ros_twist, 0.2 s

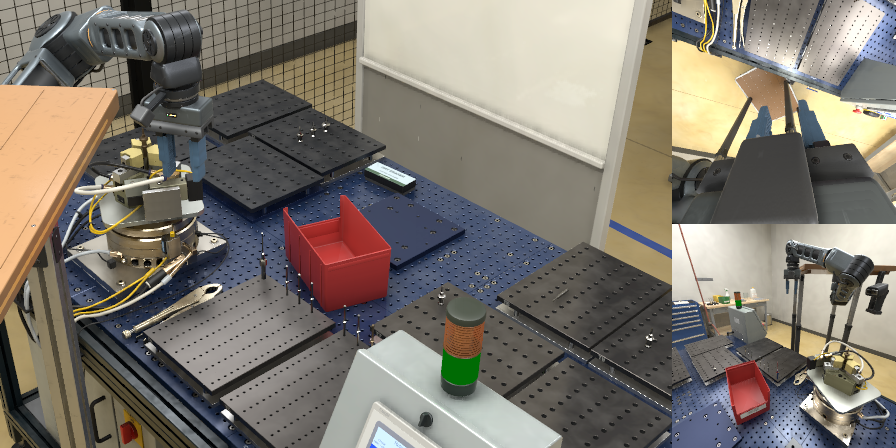R 424 -368 466, -1 0 -100, -25 -97 1, 41. Camera -909 -669 1225, 84 4 -54, 5 -100 1

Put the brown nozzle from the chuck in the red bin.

twist: {linear: {x: 0.210, y: 0.087, z: -0.042}, angular: {x: 0.02, y: -0.01, z: -0.21}}
gripper: {position: 0.041}
